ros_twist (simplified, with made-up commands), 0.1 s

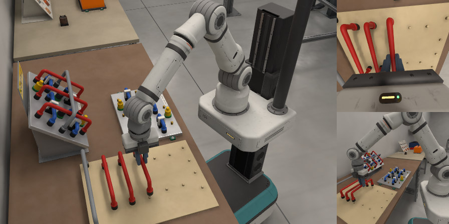R 602 96 89, 0 0 -100, -94 33 0, 12. Base. Camera 1025 784 978, -47 -60 -64, -79 62 0

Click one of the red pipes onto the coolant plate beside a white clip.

twist: {linear: {x: -0.083, y: -0.140, z: 0.128}, angular: {x: 0.00, y: -0.01, z: 0.53}}
gripper: {position: 0.000}
cmd_vel: {linear: {x: 0.000, y: 0.000}, angular: {z: 0.00}}
